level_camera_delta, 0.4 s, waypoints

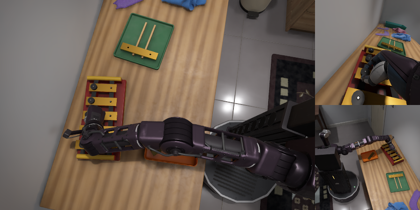R -278 808 169, -48 87 13, 23 -2 97, 10, tips 11 23 104, 14 56 106, 5 38 53, -8 36 47, -18 35 42. Base. Camera 892, -1 97 25, 100 1 0

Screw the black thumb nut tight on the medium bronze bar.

R500500499499506501490t504513496i502482494m500500500r500500500l500499500 B500500500
